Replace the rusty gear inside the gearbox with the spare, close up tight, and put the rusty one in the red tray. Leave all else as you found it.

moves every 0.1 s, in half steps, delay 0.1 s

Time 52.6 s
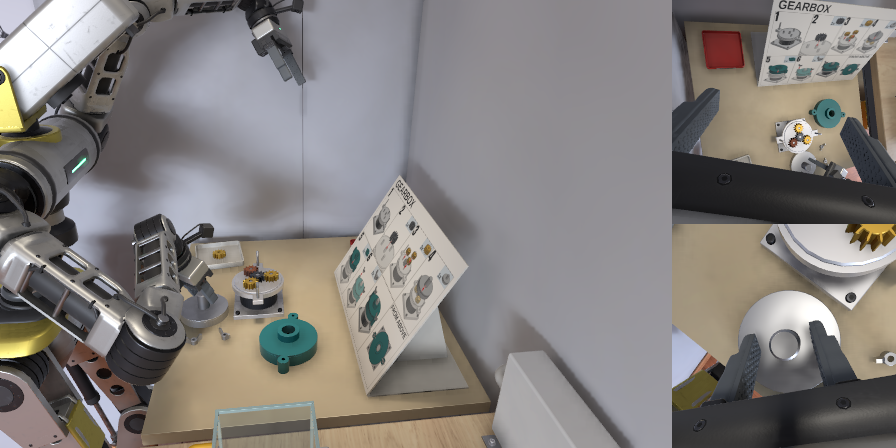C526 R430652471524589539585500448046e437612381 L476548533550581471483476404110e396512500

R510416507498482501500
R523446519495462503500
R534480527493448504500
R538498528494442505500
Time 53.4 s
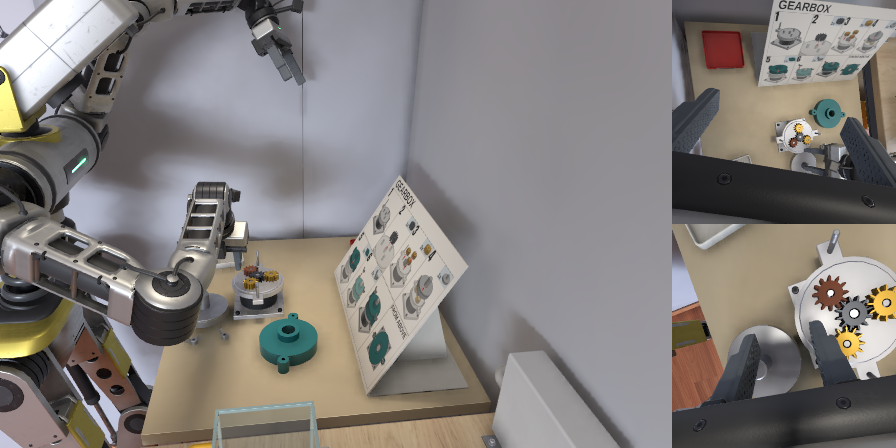C526 R442639480493591541599503510046e444599385 L476548533550581471483476404110e396512500

R536506527512440501500
R536506527514442502500
R531506524514450502500
R524504518512462501500
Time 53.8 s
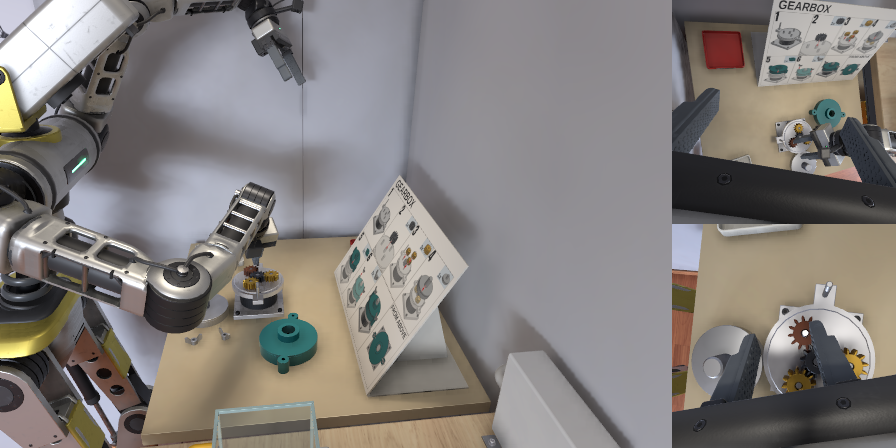C526 R449641486473587541586503551046e446599393 L476548533550581471483476404110e396512500

R516502511510476501500
R507502504504488499500
hold
hold
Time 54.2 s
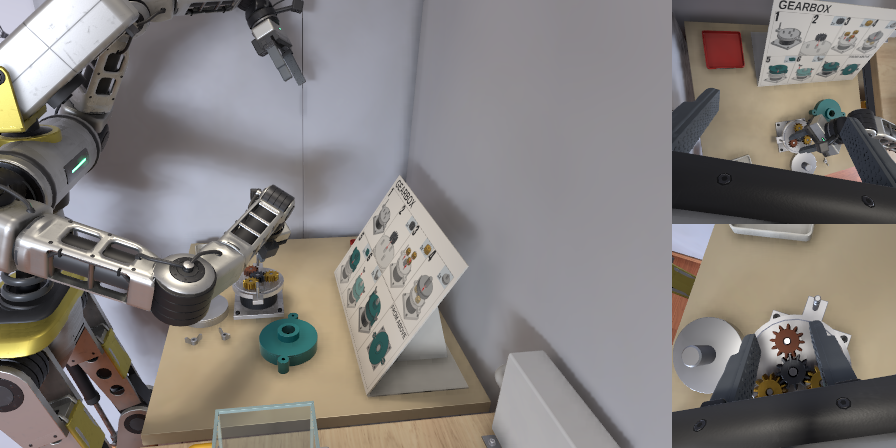C526 R452641488466584541577500564046e446600398 L476548533550581471483476404110e396512500

R502512501500502500500
R502524501
R500528500
R500522500
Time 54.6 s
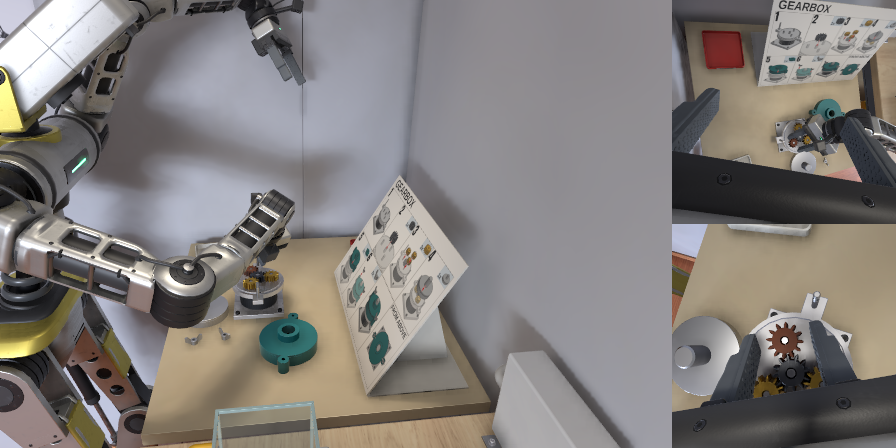C526 R452644488466584541577500563046e445601398 L476548533550581471483476404110e396512500

R500512500
hold
hold
hold
R500500500500500500460
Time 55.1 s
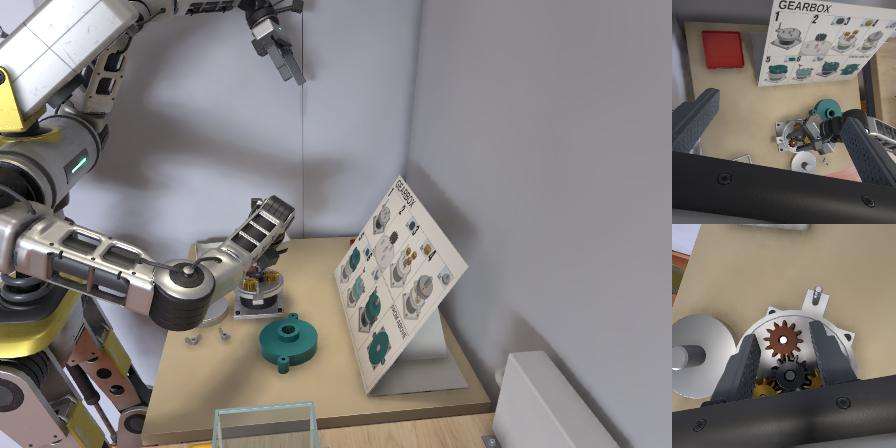C526 R452647488466584541577500563046e445603398 L476548533550581471483476404110e396512500

R500500500500500500460
R500500500500500500466
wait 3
R500480500
R500458500
